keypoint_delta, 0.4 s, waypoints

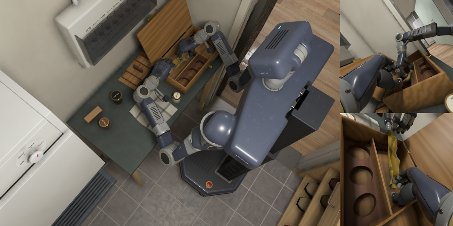R 125 1246 821, -4 100 -1, -98 -4 -18, 22, tips 14 29 124, 22 70 127, 4 62 125, -13 63 122, -27 65 109. L 42 1152 685, 37 74 56, -40 67 -62, 16, tips 15 -31 124, 21 -62 125, 4 -62 125, -13 -63 121, -27 -65 109. Base. Camera 2120, 3 93 36, 100 -3 0

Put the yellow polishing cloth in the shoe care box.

R502509503495499499513501503t499505500i499492498m500500500r500500500l500500500 L516499524476523464484529477t501503501i500500500m500501500r500500500l500500500 B500500500
